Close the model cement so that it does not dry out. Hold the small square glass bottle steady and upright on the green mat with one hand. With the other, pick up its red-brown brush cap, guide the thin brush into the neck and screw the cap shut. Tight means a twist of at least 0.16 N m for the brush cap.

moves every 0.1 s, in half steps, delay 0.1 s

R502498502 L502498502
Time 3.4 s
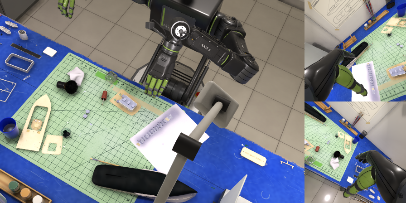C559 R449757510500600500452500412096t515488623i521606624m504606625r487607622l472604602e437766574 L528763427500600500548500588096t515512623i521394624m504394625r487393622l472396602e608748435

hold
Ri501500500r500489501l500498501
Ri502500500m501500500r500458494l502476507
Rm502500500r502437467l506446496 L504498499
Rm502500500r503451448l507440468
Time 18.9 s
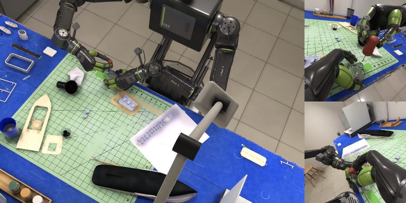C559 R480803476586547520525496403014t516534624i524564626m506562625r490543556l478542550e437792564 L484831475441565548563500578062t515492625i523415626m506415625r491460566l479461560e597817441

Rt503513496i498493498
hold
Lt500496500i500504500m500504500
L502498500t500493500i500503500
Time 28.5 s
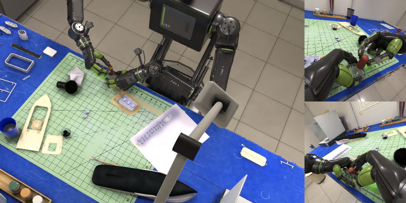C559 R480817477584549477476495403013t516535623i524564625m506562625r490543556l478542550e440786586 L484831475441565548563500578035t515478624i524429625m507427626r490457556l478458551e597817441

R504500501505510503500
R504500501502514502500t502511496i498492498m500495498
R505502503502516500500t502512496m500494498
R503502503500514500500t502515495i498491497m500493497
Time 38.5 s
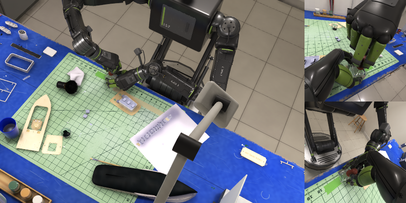C559 R483817476500600500600500500012t515534624i525560625m507561625r490543556l478542551e437777543 L484831475441565548563500578036t515479624i524429626m507427626r490457556l478458551e597817441

R502498500500540502500t505529488 Lt501479495i499511498m499512496
R502500502500538500500t505529487i497483493m499486493 Lt502477494i499512497
R502500502500538500500e493494536 Lt502476494m499513495
R502500502500540500500
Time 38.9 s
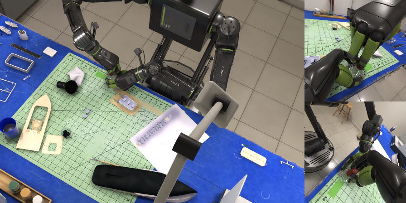C559 R483817476500600500596500471011t515534624i525559625m506560625r489543556l478542551e436777550 L484831475441565548563500578035t515479624i524429625m507428626r490457556l478458551e597817441

R502498502500540500500
R502498502500538500500
R502500502500538502500
R502500502500538502500
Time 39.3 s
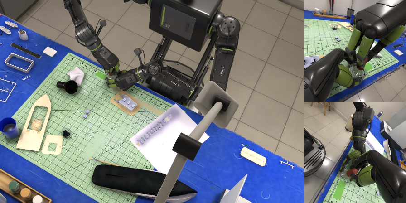C559 R483817476500600500583500445011t515534624i526559625m506560625r489543556l478542551e435776557 L484831475441565548563500578035t515479624i524429625m507428626r490457556l478458551e597817441

R502500502498538500500
R504500501500540500500e501490522
R504500501500540500500
R502500502500538500500
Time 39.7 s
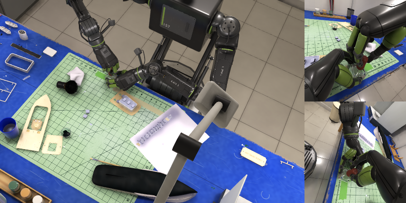C559 R483817476500600500564500423011t514534624i526559625m506560625r489543556l478542551e435774562 L484831475441565548563500578035t515479624i524429625m507428626r490457556l478458551e597817441

R502500502500538500500
R502500500500540500500t506529487i495483492
R502500500500540502500
R502500502500540502500
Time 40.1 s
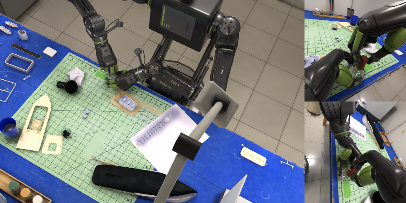C559 R483817476500600500539500408011t515534624i525559625m506560625r489543556l478542551e435774564 L484831475441565548563500578035t515479624i524429625m507428626r490457556l478458551e597817441

R502498502500538500500
R502498500500538500500
R502498500502536500500
R504498499500532500500e503490483
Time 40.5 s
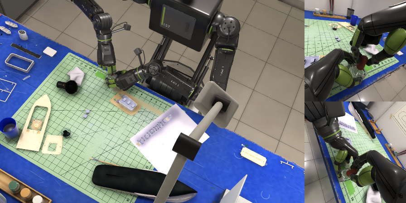C559 R483817476500600500512500401011t515534624i525560625m506560625r489543556l478542551e435773563 L484831475441565548563500578035t515479624i524429625m507428625r490457556l478458551e597817441

R504498499500524500500
R504500499500516500500
R502500500500510500500
hold
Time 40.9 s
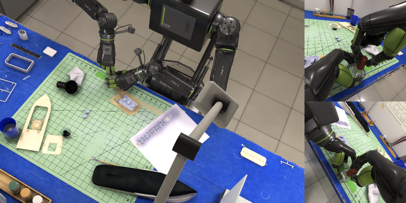C559 R483817476500600500498500400011t515534624i525559625m506560625r489543556l478542551e435772561 L484831475441565548563500578035t515479624i524429625m507428625r490457556l478458551e597817441

hold
Rt504523491i497486495m500490495
Rt501508498i499495499m500496499
Rt500499500i500501500m500501500
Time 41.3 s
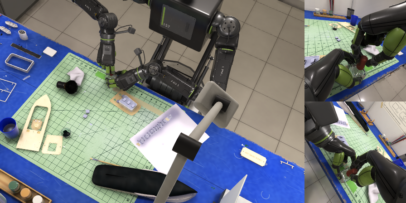C559 R483817476500600500498500400012t515533624i525560625m506560625r489543556l478542551e435772561 L484831475441565548563500578035t515479624i524429625m507428625r490457556l478458551e597817441

Rt500497500i500503500m500503500
Rt500496500i500505500m500505500
Rt500493500i500509500m500509500r500498504l500499504
Ri499506500m500506500r500499503l500499503
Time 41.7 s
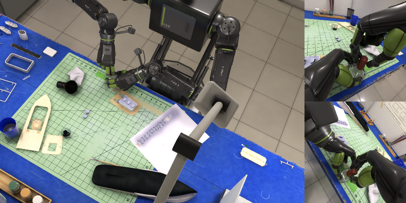C559 R483817476501600500498500400023t515528624i525566625m506566625r490543557l478541552e435772561 L484831475441565548563500578035t515479625i524429625m507428625r490457556l478458551e597817441

Rt500497500r500498506l501498505
R502496502500498502500r500499504l500500503
R502496502500488502500r500500504l500501503
R502498502500474500500r500500502l500500502
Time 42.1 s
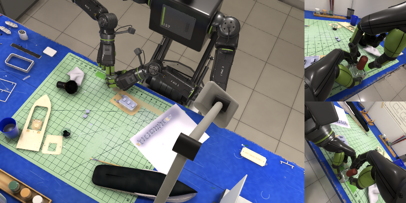C559 R483817476500600500502500400030t514524624i524569625m506569625r490541563l478540556e435772561 L484831475441565548563500578035t515479625i524429625m507428625r490457556l478458551e597817441

R502498502500452500500r500500502
R502498502500432500500r500500502
R502498500500420500500r500500502l501500501
R502498500500414500500
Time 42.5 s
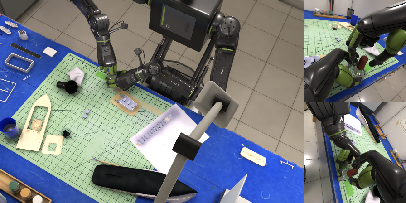C559 R483817477500600501545501411030t514524624i524569625m506569625r490541565l478540558e435774563 L484831475441565548563500578035t515479625i524429625m507428625r490457556l478458551e597817441

R502498500500412500500r500499501l501500501
R502498500500410500500m500500501e502508453
R502498500500410498500l500499501 Lt501476494
R502498502498410500500
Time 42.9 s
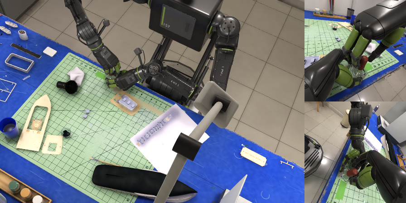C559 R483817476500600501590500457030t514524624i524569625m506569626r490540566l479539559e436776553 L484831475441565548563500578035t515479625i524429625m507428625r490457556l478458551e597816441

R504500501498410500500e511506424
R504498499500410500500
R502496500500414502500
R502498500500420502500e522498428
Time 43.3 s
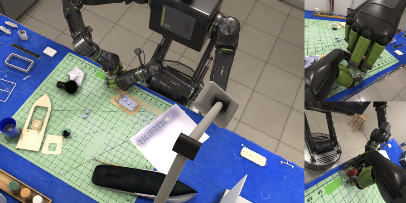C559 R483817476500600500598500521030t514524624i524569625m506569626r490540566l478539560e439777538 L484831475441565548563500578035t515479625i524429625m507428625r490457556l478458551e597817441

R504498501500438500500
R502498502500460502500
R500498500500480502500
R500498498
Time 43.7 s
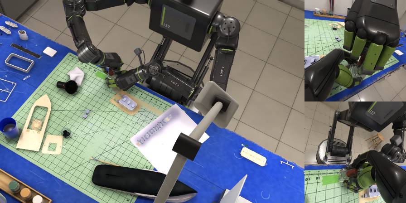C559 R483817476500600500586500552030t514524624i524569625m506569626r490540566l478539560e442777530 L484831475441565548563500578035t515479625i524429625m507428625r490457556l478458551e597817441

hold
R502498500
hold
hold
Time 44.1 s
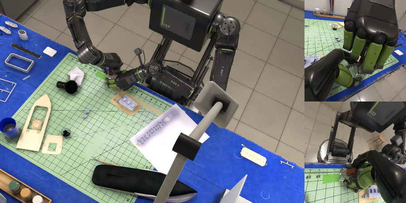C559 R483817476500600500585500552030t514524624i524569625m506569626r490540566l478539560e442777529 L484831475441565548563500578035t515479625i524429625m507428625r490457556l478458551e597817441

Rt501505500i500495500m500494500
hold
Rt500505500i500495500m500494499
Rt500504500i500495500m500494499
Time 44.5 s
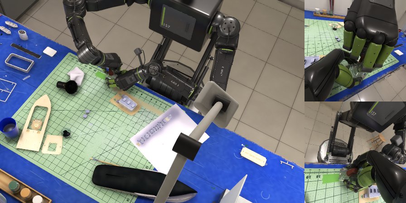C559 R483817476500600500586500552019t515529624i524564625m506563626r490540566l478539560e442777529 L484831475441565548563500578035t515479625i524429625m507428625r490457556l478458551e597817441

Rt500504500i500495500m500495500
Rt500504500i500500499m501500500
Rt500504499i499497499m500498499
Rt501516495i498491497m500492496r500500497l501501498
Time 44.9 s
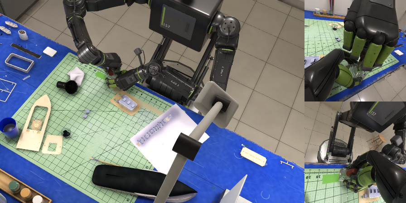C559 R483817476500600500586500552015t515532625i524563625m506562626r490540566l478539560e442777529 L484831475441565548563500578035t515479625i524429625m507428625r490457556l478458551e597817441

Rt503525489i498485495m499486493
Rt503528487i497484494m499485493r500500497l501500497
Rt503528488i497483494m499485493r500500497l501500498
R502496500500502500500r500500497l501500498
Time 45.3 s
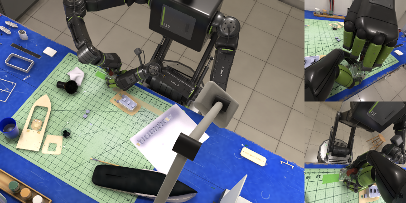C559 R483817476500600500586500552012t515534624i524561625m506560625r490540563l479539556e442777529 L484831475441565548563500578035t515479625i524429625m507428625r490457556l478458551e597817441

R502496502500506500500r500500497l500500498
R502496502500512500500r500500497l500500498
R502496502500516500500
R500496500498522500500r500501497l500501498
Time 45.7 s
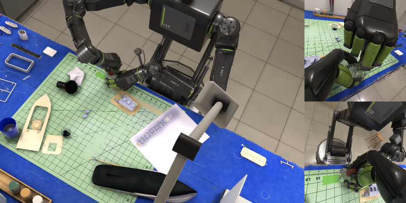C559 R483817476501600501589499545012t514534624i524560625m506560625r490540559l479540554e441777531 L484831475441565548563500578035t515479625i524429625m507428625r490457556l478458551e597817441

R500496500498528502500
R502496500500534502500e488494529
R502496500500538500500t505528487i497485494r500501499l500501498
R502496502500538500500
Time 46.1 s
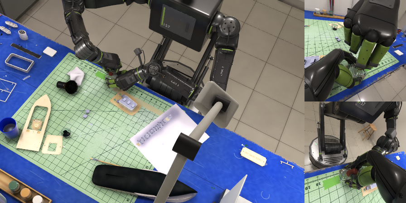C559 R483817476500600501597500522012t514534624i524560625m506560625r490541557l478541552e439776537 L484831475441565548563500578035t515479625i524429625m507428625r490457556l478458551e597816441

R500496502498538500500
R500496502498538500500t506528488r500501499
R500496502500538500500
R502496500500538500500
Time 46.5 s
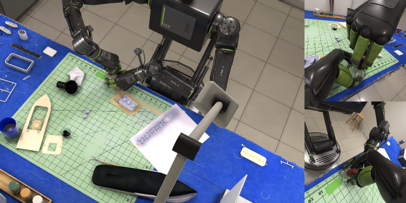C559 R482817476500600500600500494012t514534624i524560625m506560625r490542556l478541551e437777544 L484831475441564548563500578035t515479625i524429625m507428625r490457556l478458551e597817441

R502496500500538500500e493494532
R502496502500538500500
R502496502498538502500
R502496502498538502500
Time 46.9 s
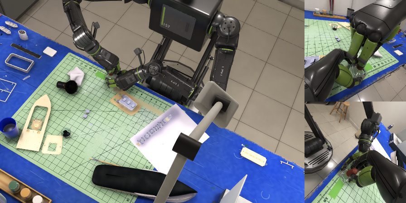C559 R483817476500600500594500467012t514534624i524560625m506560625r490542556l478541551e436776551 L484831475441564548563500578035t515479625i524429625m507428625r490457556l478458551e597816441

R502496502500538500500
R502496502500538500500
R502496502500538500500
R502496502500538500500e500488527
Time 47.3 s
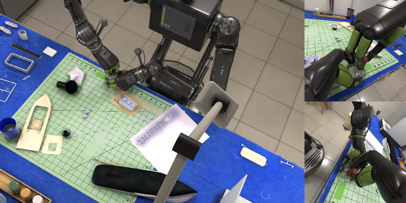C559 R483817476500600500581500441012t514534624i524560625m506560625r490542556l478541551e435775557 L484831475441564548563500578035t515479625i524429625m507428625r490457556l478458551e597816441

R502496500500538500500
R502496500500538502500
R502496502500540502500
R502496502500538500500
